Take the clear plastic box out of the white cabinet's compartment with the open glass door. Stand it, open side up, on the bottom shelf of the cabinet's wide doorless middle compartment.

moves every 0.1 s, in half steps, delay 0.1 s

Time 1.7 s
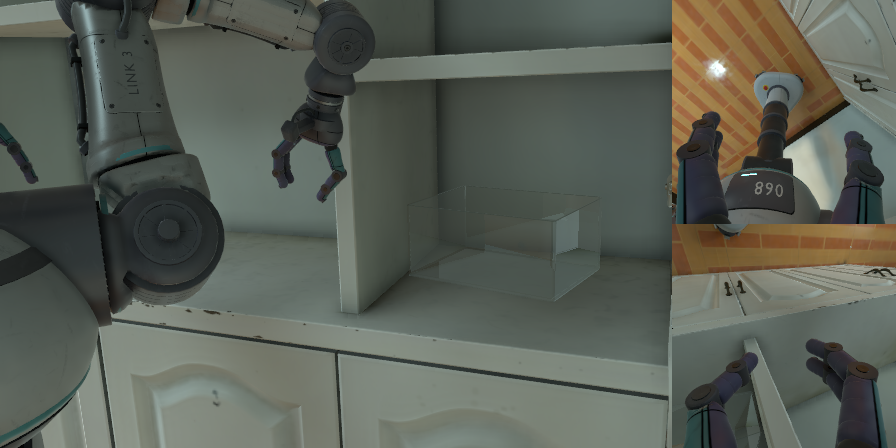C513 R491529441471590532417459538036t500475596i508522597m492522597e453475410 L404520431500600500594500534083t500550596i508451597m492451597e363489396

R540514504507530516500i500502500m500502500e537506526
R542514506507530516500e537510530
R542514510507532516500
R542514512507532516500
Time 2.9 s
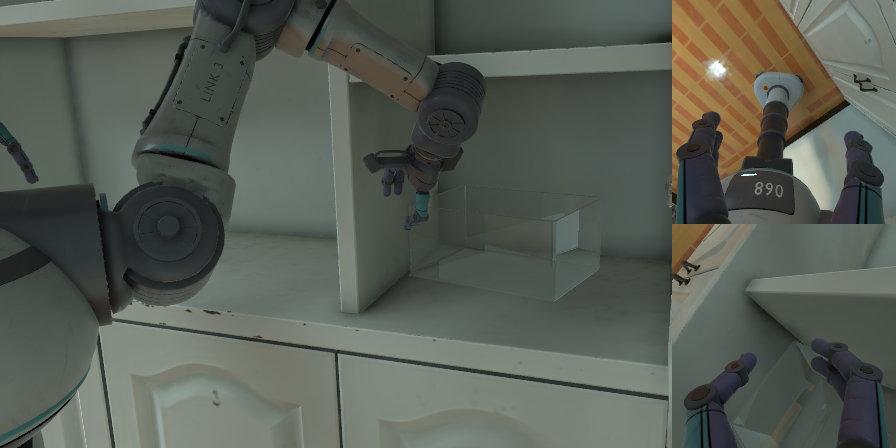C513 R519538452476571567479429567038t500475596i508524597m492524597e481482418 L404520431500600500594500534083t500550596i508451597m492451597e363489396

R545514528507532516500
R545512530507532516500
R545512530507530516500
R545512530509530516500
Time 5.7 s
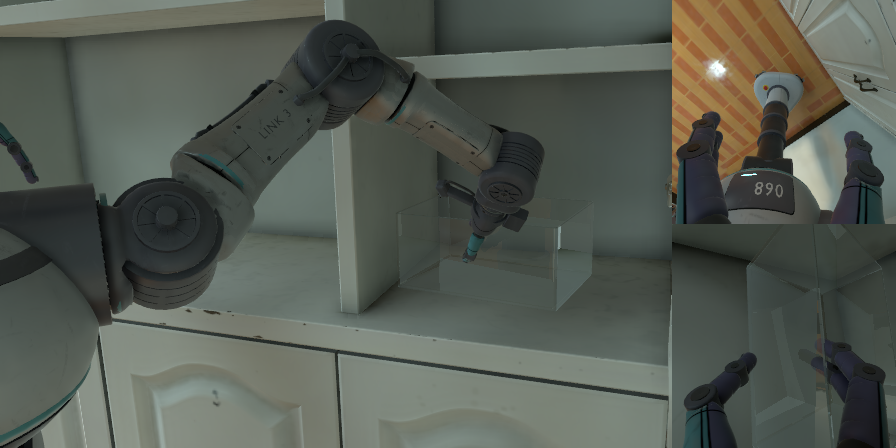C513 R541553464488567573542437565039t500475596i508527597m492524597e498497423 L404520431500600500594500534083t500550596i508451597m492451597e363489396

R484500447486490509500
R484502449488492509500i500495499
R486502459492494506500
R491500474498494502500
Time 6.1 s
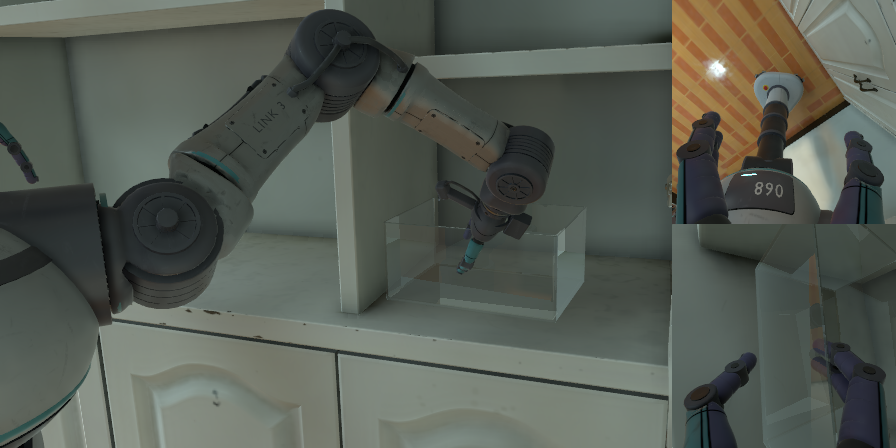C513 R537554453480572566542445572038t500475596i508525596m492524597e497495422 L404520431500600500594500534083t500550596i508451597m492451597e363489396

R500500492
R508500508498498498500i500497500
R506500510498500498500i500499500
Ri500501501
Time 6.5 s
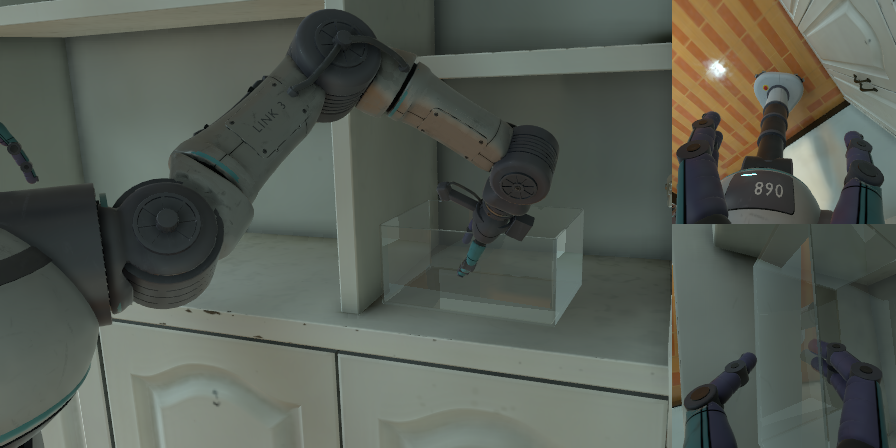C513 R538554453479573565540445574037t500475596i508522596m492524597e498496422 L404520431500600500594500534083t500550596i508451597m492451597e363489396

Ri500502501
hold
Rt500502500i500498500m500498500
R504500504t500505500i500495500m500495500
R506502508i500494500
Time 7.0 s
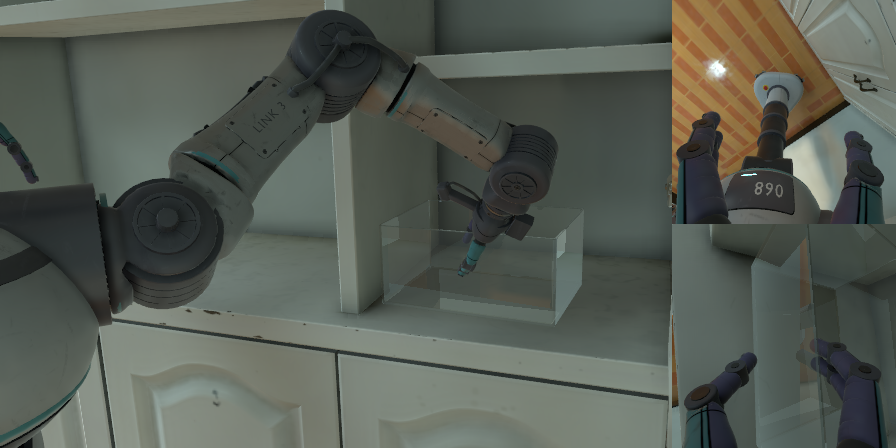C513 R538554453479573565540445574036t500475596i508523597m492524597e498496422 L404520431500600500594500534083t500550596i508451597m492451597e363489396

Rt500505500i500495500m500495500
Rt500505500i500494500m500495500
Rt500505500i500494500m500495500
Rt500505500i500494500m500495500
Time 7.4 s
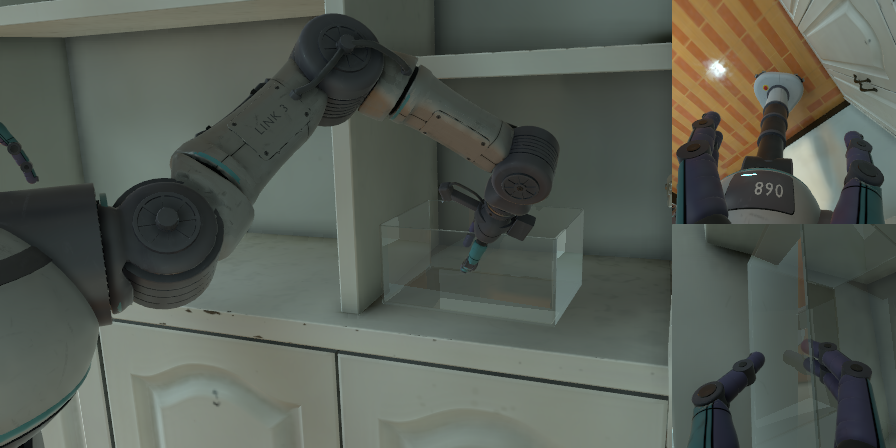C513 R538554454479573565540445574023t500482596i508515597m492517597e498497422 L404520431500600500594500534083t500550596i508451597m492451597e363489396

Rt500505500i500494500m500495500
Rt500505500i500494500m500495500
Rt500505500i500494500m500495500
Rt500505500i500494500m500495500
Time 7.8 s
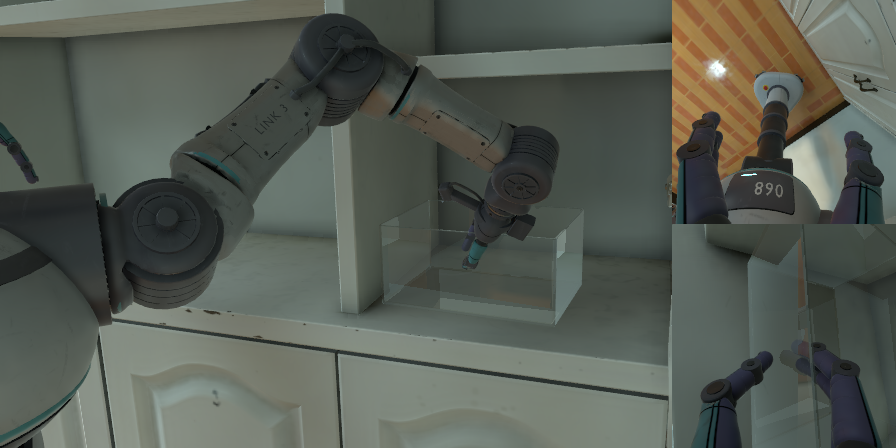C513 R538554454479573565540445574012t500487596i508510597m492512597e498497422 L404520431500600500594500534083t500550596i508451597m492451597e363489396

Rt500505500i500494500m500494500
Rt500505500i500499499m500494500
Rt500505500m500494500
Rt500500499m500494500
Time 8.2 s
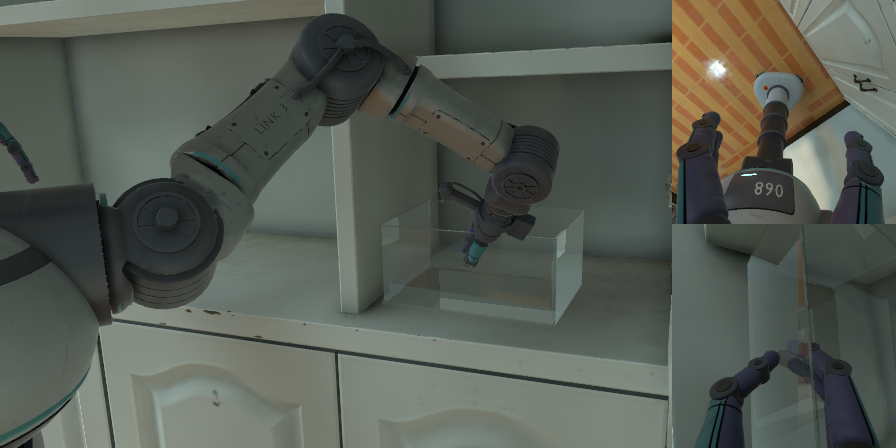C513 R538554454479573565540445574004t500492597i508508598m492506597e498497422 L404520431500600500594500534083t500550596i508451597m492451597e363489396

Rt500513493i500485494m500491495
Rt500524482i500475486m500482488
Rt500530473i500470479m500477481
Rm500479483
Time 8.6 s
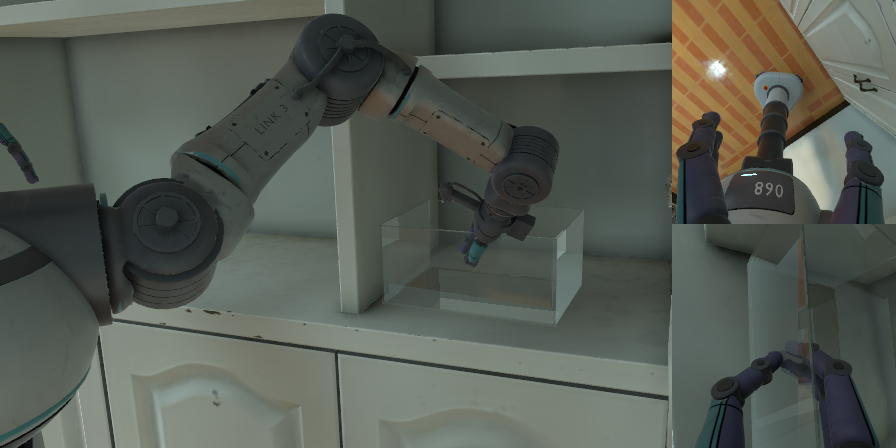C513 R538554454479573565540445574000t500494595i508506597m492502596e498497422 L404520431500600500594500534083t500550596i508451597m492451597e363489396

Rt500528475
hold
R500494500m500478483
R500488500500500500500
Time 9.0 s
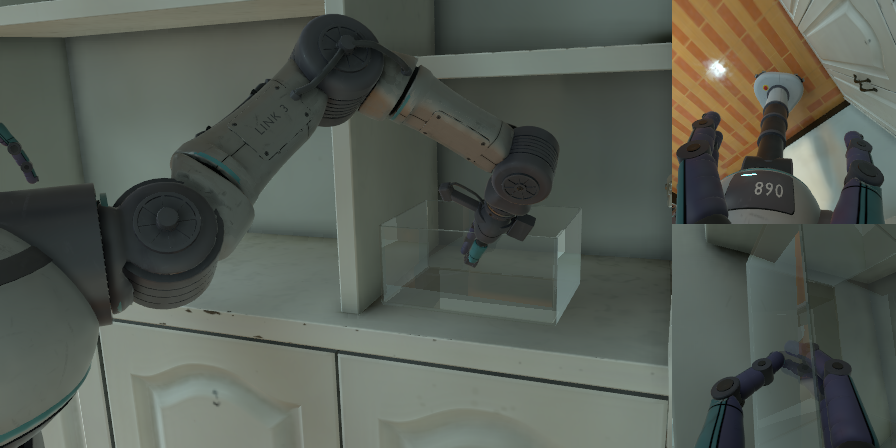C513 R538554454479573565540446574000t500495594i508506597m492502596e498497422 L404520431500600500594500534083t500550596i508451597m492451597e363489396

R500480498
R500472498
R500470500
R498472500
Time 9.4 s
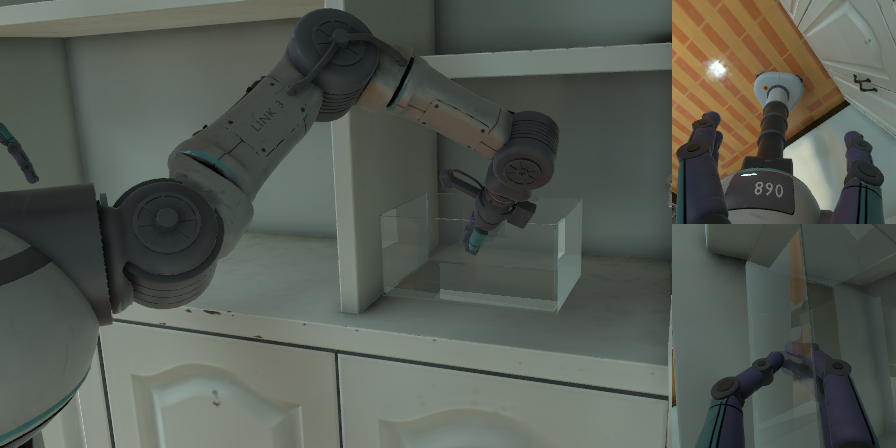C513 R538549454479573565540446574000t500495594i508506597m492502596e497495422 L404520431500600500594500534083t500550596i508451597m492451597e363489396

R498482498
hold
R500498500502500500500
R500498500
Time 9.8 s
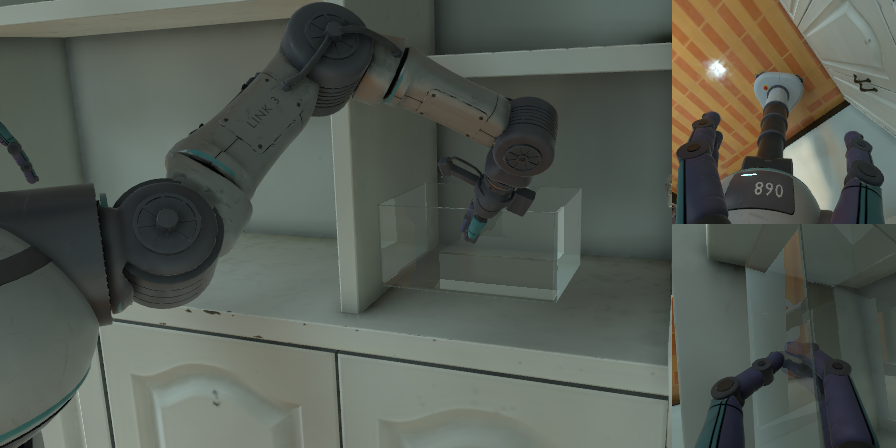C513 R538547454478573565540446574000t500495594i508506597m492502596e496494422 L404520431500600500594500534083t500550596i508451597m492451597e363489396

R500498492502498500500
R502498460502494500500
R501498426502490500500
R500498404502484500500
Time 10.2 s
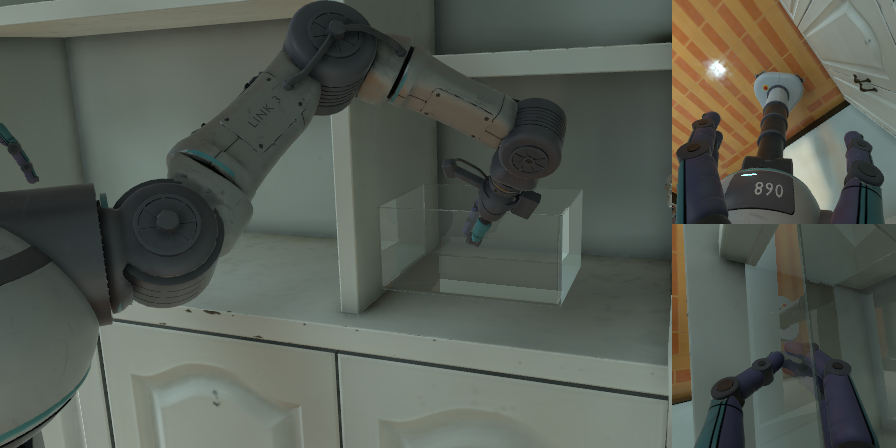C513 R538547446476573564537446576000t500495594i508506597m492502596e498493419 L404520431500600500594500534083t500550596i508451597m492451597e363489396

R499500396502480498500e523502477
R495500394502476498500e525508479
R491498393500472500500e527508475
R481498397500466500500e525504473
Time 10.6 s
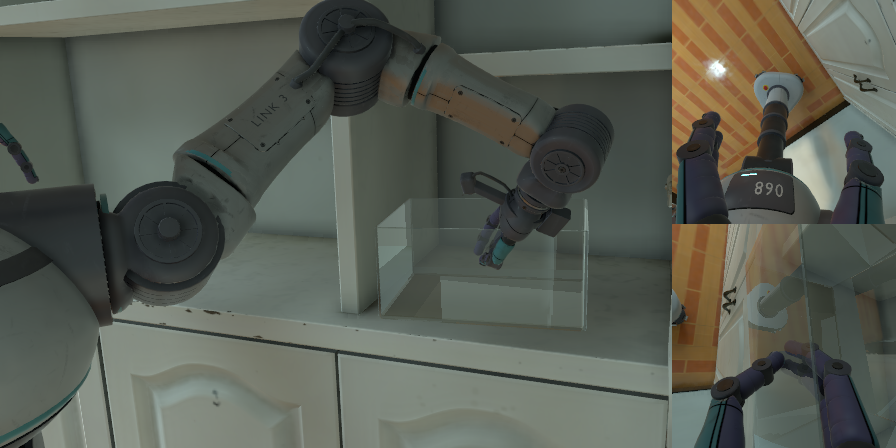C513 R537547426467573560526446580000t500495594i508506597m492502596e502494415 L404520431500600500594500534083t500550596i508451597m492451597e363489396

R468500402502462500500e519502475
R458500418502462500500e509498482
R455498436502462500500e500494490
R460498450500462500500e498492494
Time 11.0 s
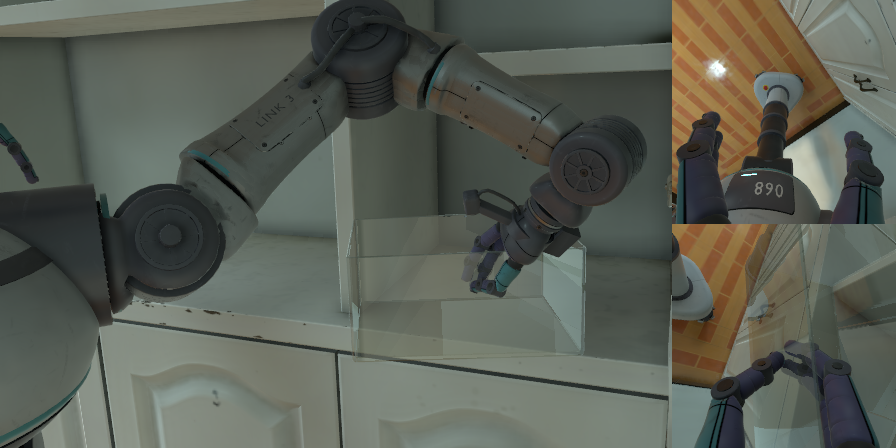C513 R530547407452573549503446584000t500495594i508506597m492502596e506494410 L404520431500600500594500534083t500550596i508451597m492451597e363489396

R470500459500462500500t500527476i500471478e498496498
R477498469502460500500e500508510
R483498477502462500500e497510516
R487498487500462500500
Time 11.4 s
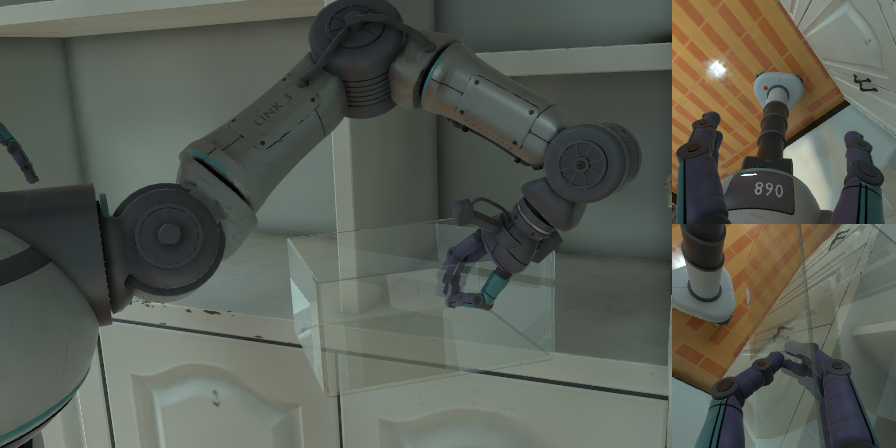C513 R523547398439573531476446581000t500495594i508506597m492502596e505495412 L404520431500600500594500534083t500550596i508451597m492451597e363489396

R488498495500462500500
R486498505502462500500
R483498515502462500500
R479498529502462502500
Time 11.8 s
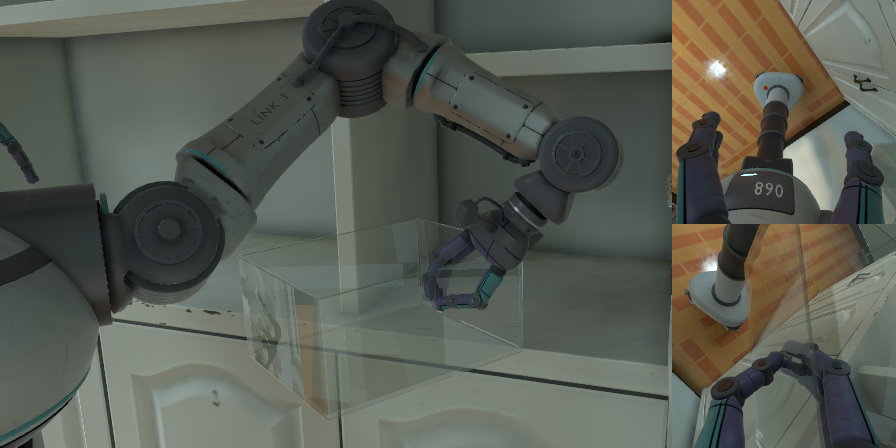C513 R520547399433573512454446571000t500495594i508505597m492502596e502493415 L404520431500600500594500534083t500550596i508451597m492451597e363489396

R472498541502464502500
R462498554502464500500
R449496568502464500500
R437496573500474500500e433482531
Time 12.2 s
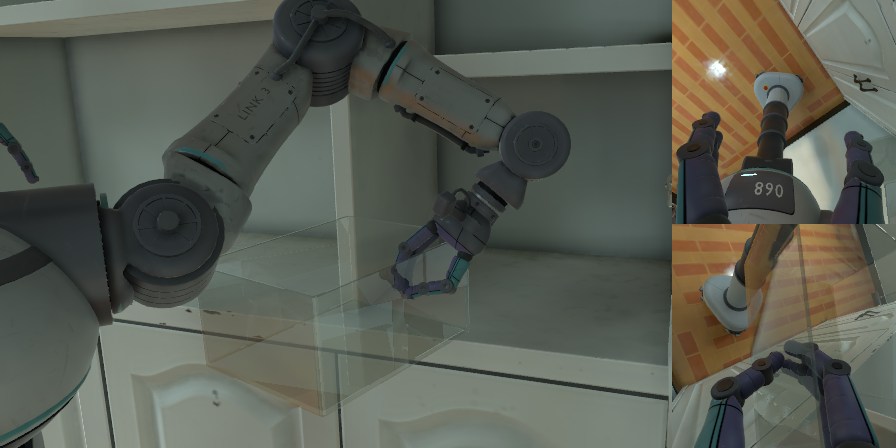C513 R512547410432573493436446555000t500495594i508506597m492502596e492491422 L404520431500600500594500534083t500550596i508451597m492451597e363489396

R427498571500486502500e429482525
R417498562502504502500e427482517
R409496554502518502500e428478505
R408496548502530502500e426478497
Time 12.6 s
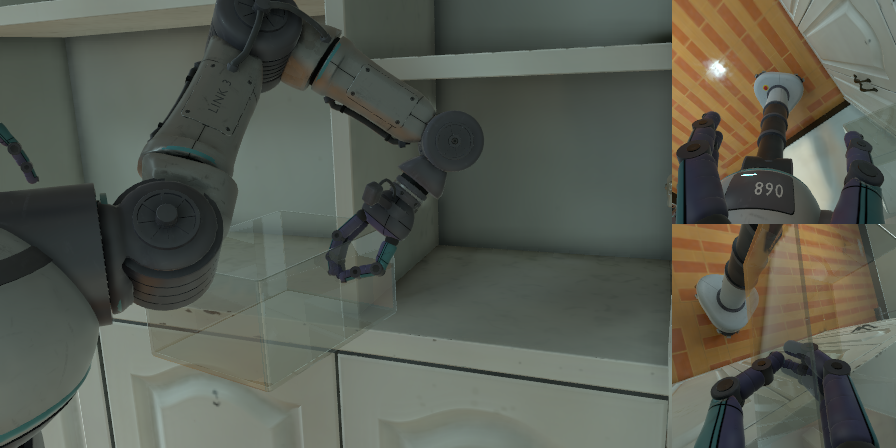C513 R496547423433573491435446553000t500495594i508505597m492502596e480488426 L404520431500600500594500534083t500550596i508451597m492451597e363489396

R410496546502538502500e424484497
R420496550502540502500e426492497
R429496557502540502500e430498495
R441496563502540502500e436504495
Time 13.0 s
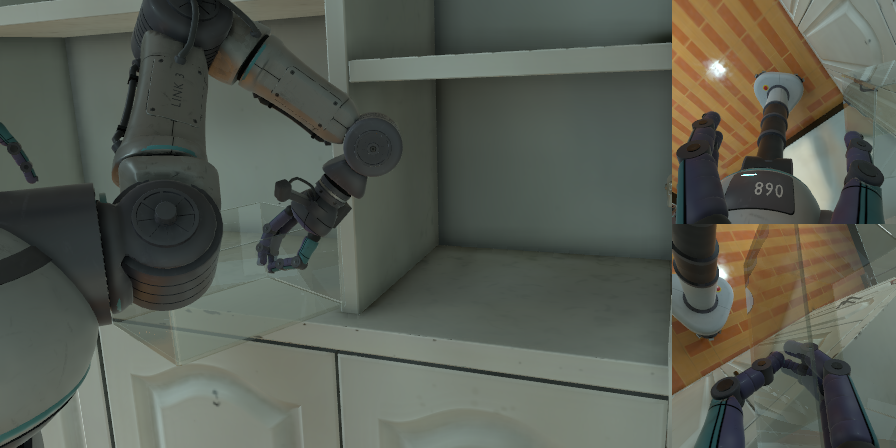C513 R476547436433573511453446570000t500495594i508505597m492502596e459485426 L404520431500600500594500534083t500550596i508451597m492451597e363489396

R451496568502540502500t500527477i500471477e444508496
R461496572502540502500e452510496
R469494577502540502500e458512498
R478494579502540502500e466514500
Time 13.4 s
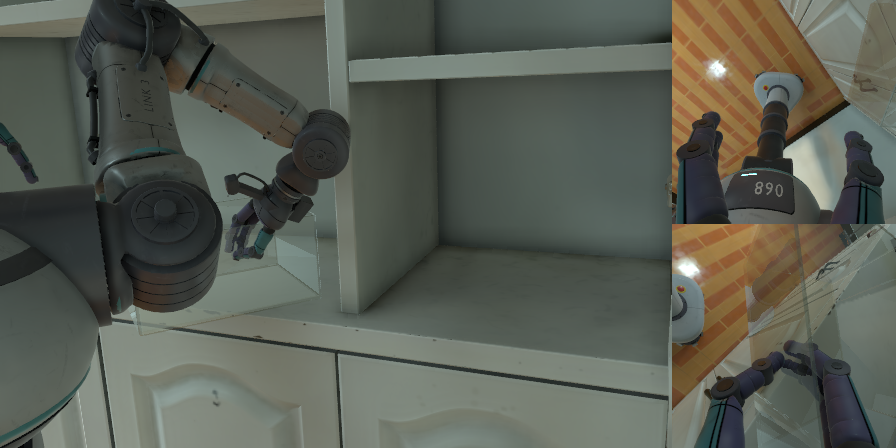C513 R466547452439573529475447581000t500495594i508505597m492502596e447488425 L404520431500600500594500534083t500550596i508451597m492451597e363489396

R484494579502540502500e474514503
R493494578504540502500
R497494578504540500500
R503494574504540500500
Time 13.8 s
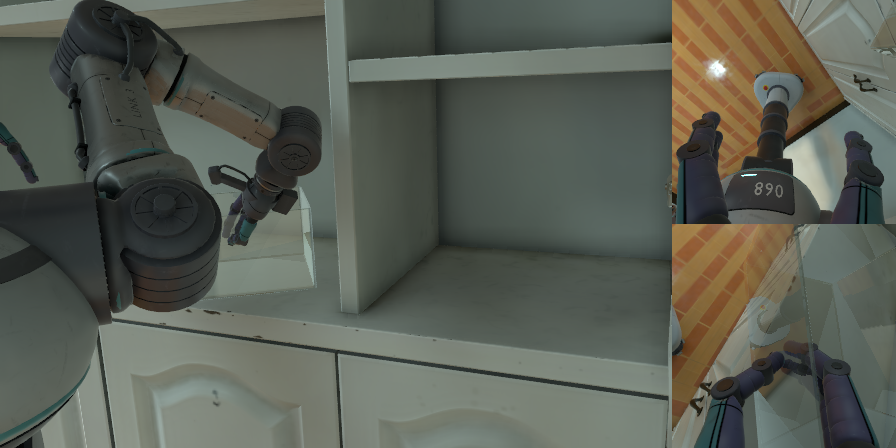C513 R464547469449573545498447585000t500495594i508505597m492502596e442491426 L404520431500600500594500534083t500550596i508451597m492451597e363489396

R505494570504540502500
R509496564504540502500
R509500558502540500500
R510504548502540500500
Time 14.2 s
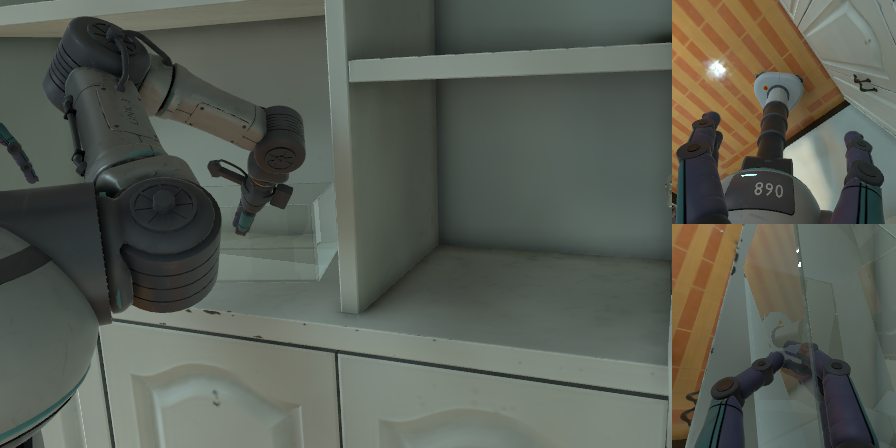C513 R465548483464574558522447582000t500495594i508505597m492502596e439495428 L404520431500600500594500534083t500550596i508451597m492451597e363489396

R510508536504536500500
R507516518504522500500
R504520506502508502500
R502518500500502500500
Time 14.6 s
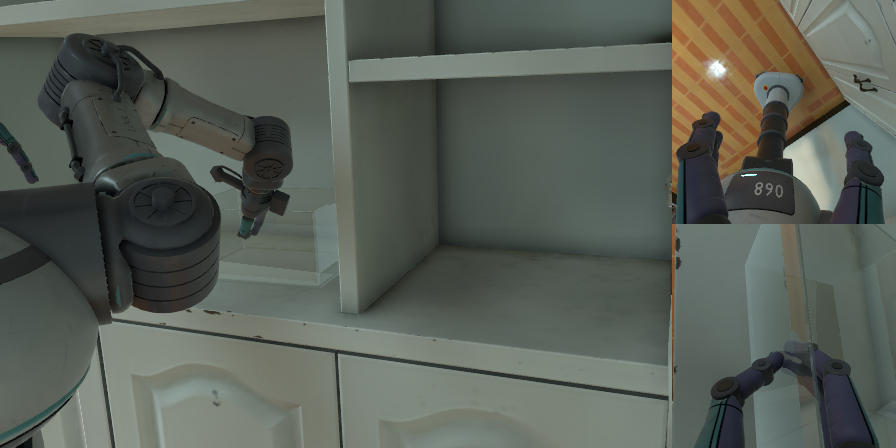C513 R466552488474573563536447577000t500495594i508505597m492502596e438498429 L404520431500600500594500534083t500550596i508451597m492451597e363489396

R502514500
hold
R500502498t500524482i500469475m500476481
hold
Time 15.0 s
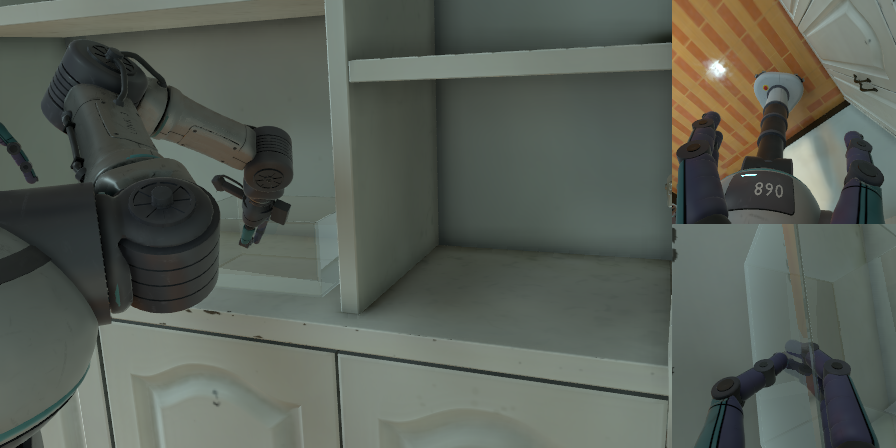C513 R467554488474573563536447577000t500497593i508506598m492503596e438499431 L404520431500600500594500534083t500550596i508451597m492451597e363489396

Rt500522484i500469474m500475480
R500500502500500500500t500518488i500474482m500480486
Rt500507497i500490496m500493497
R500498500500500500500t500499500i500501500m500501500
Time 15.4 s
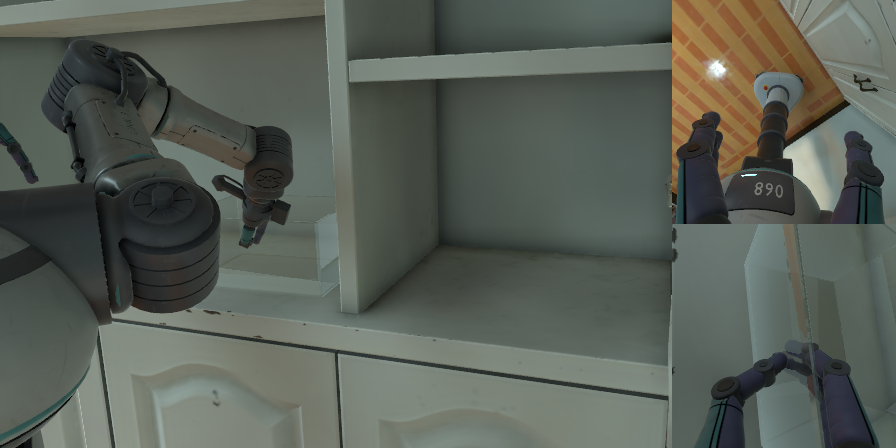C513 R467554488474574562537448577000t500497593i508507598m492503597e438499431 L404520431500600500594500534083t500550596i508451597m492451597e363489396

hold
R500498500t500499500
R500496500t500499500i500500499m500500499
R500492500t500497500i500502499m500503499
R500484500t500491501i500508498m500509499
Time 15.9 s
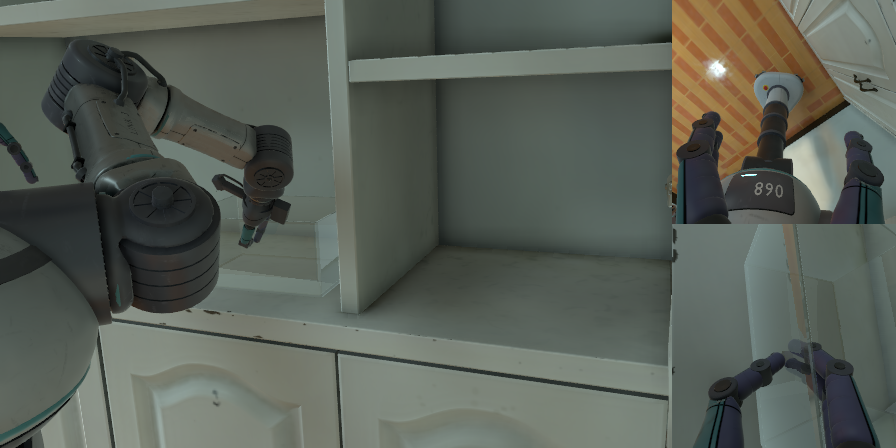C513 R467554488474574562537448577001t500495593i508509598m492505597e438499430 L404520431500600500594500534083t500550596i508451597m492451597e363489396

R500474498t500484502i500512499m500513500
R498460494t500483502i500512499m500514500
R495452488t500485502i500512500m500514501e501464472
R485450469t500487501i500511500m500513500e500448454
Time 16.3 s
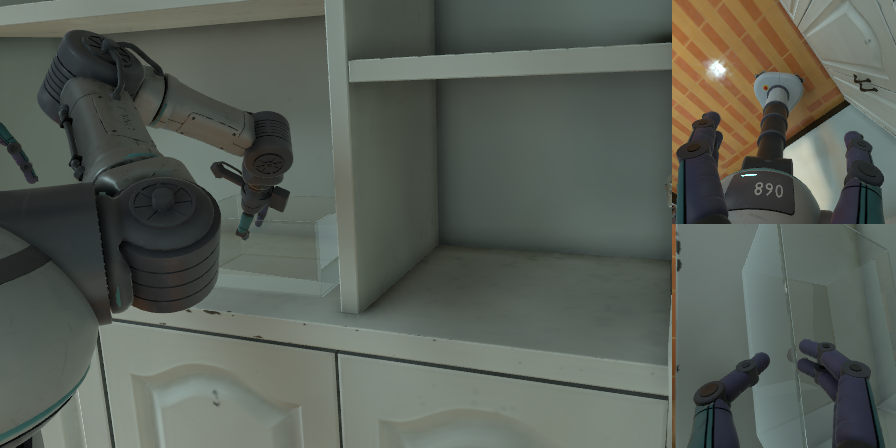C513 R466547488474574562537448577028t500479595i508519597m492518596e438494427 L404520431500600500594500534083t500550596i508451597m492451597e363489396

R476452451t500488500i500511500m500512500e495444438
R471464437t500488500i500511500m500512500e489448429
R469478431t500492500e487456427
R473488439t500496500e489468435
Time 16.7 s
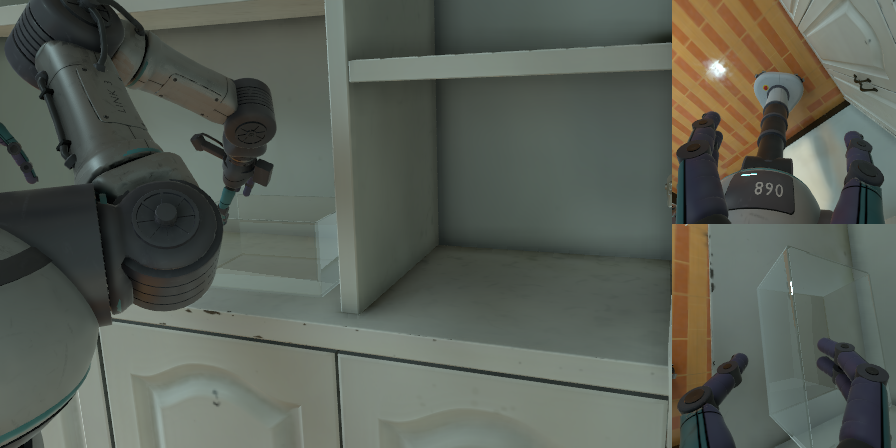C513 R462539478474574563537447577052t500467596i508530597m492530597e436485416 L404520431500600500594500534083t500550596i508451597m492451597e363489396

R478492453t500501500e500474446
R487496473t500501500e505482468
hold
hold
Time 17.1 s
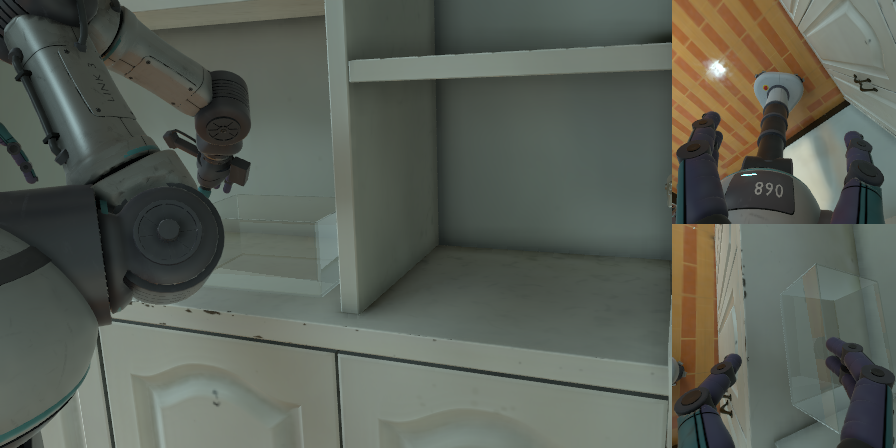C513 R457537468474574563537447577060t500464596i508535597m492535597e436479404 L404520431500600500594500534083t500550596i508451597m492451597e363489396

hold
hold
hold
hold
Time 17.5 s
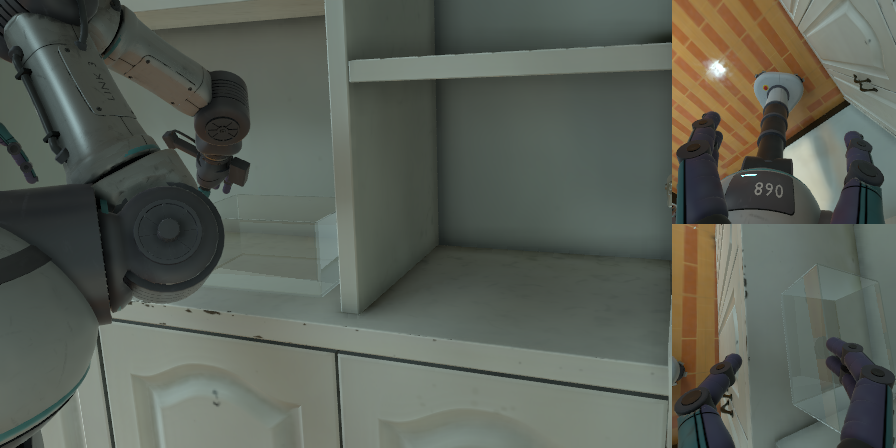C513 R457537468474574562537448577060t500464596i508535597m492535597e436479405 L404520431500600500594500534083t500550596i508451597m492451597e363489396

hold
hold
hold
hold
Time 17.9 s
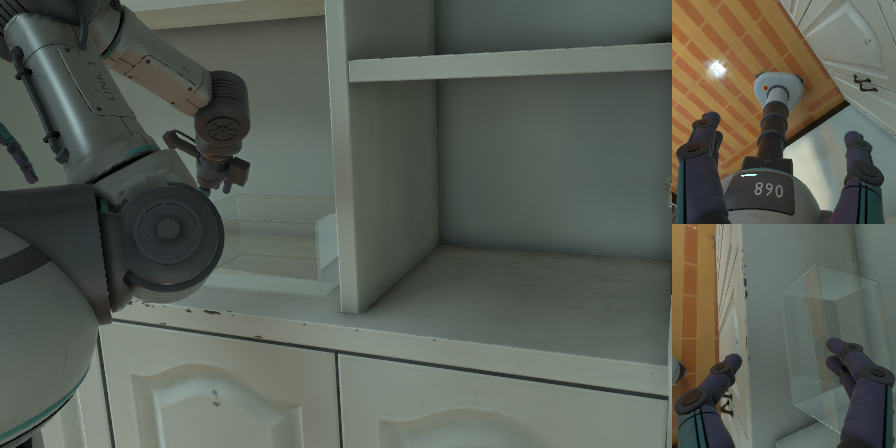C513 R457537468474574562537448577060t500464596i508535597m492535597e436479405 L404520431500600500594500534083t500550596i508451597m492451597e363489396

hold
hold
hold
hold
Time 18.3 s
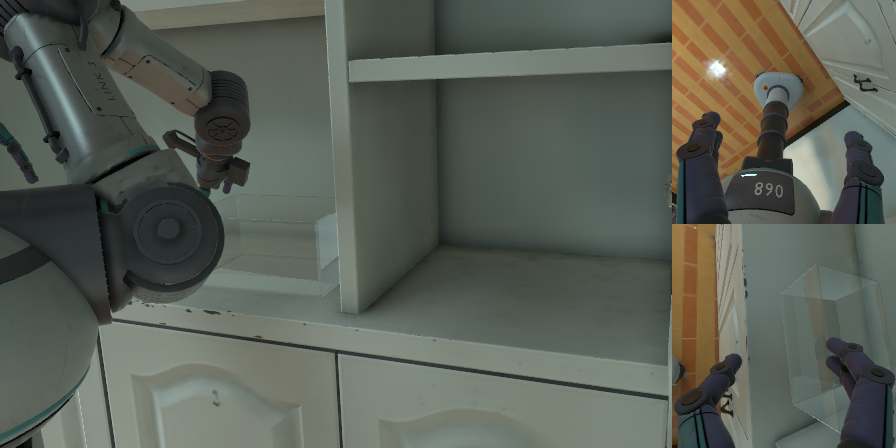C513 R457537468474574562537448577060t500464596i508535597m492535597e436479405 L404520431500600500594500534083t500550596i508451597m492451597e363489396

done
